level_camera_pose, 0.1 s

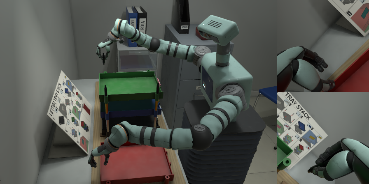R -184 549 1244, -4 100 0, -99 -4 -13, 6, tips 13 28 105, 18 47 105, 4 47 105. L -143 795 695, 0 100 0, 99 0 13, 29, tips 12 -18 104, 18 -60 105, 4 -60 105. Base. Camera 888, 1 53 85, 100 -3 0
R454637561496600500401496487006t500500500i500500500m500500500 L464699424500600500599500513029t500500500i500500500m500500500 B500500500

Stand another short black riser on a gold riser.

R456638553496600499401496487000t502509497i499493497m500498499 Li500499500
